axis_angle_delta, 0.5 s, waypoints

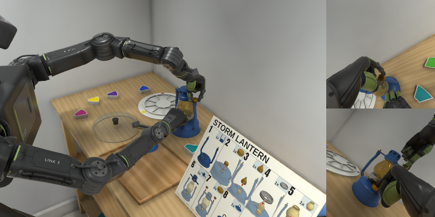R 621 214 68, 43 55 -72, 45 56 70, 0, tips 21 44 81, 17 49 125, 6 44 74, -10 40 66, -22 38 60. L 679 198 186, 0 0 -100, -82 -57 0, 2, tips 7 -33 125, 25 -57 125, 7 -44 73, -10 -41 65, -22 -40 59. Base. Camera 483 -962 870, 5 85 -53, 100 -7 -2

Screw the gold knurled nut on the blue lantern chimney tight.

right position: 0.2 -0.2 -1.7; rotation: -0.80 0.50 -0.32 1.5; thumb: 0.0 0.0 0.0; index: 0.3 -1.6 -0.7; middle: 0.0 0.0 0.0; ring: 0.0 -0.1 0.0; little: 0.0 0.1 0.0
left position: 0.2 0.3 -0.2; rotation: 0.51 0.32 0.80 0.1; gripper: 0.8; thumb: -0.6 0.4 0.0; index: 0.4 -0.7 0.1; middle: 0.0 0.0 -0.1; ring: 0.0 0.0 0.0; little: 0.0 0.0 0.0
base: 0.0 0.0 0.0
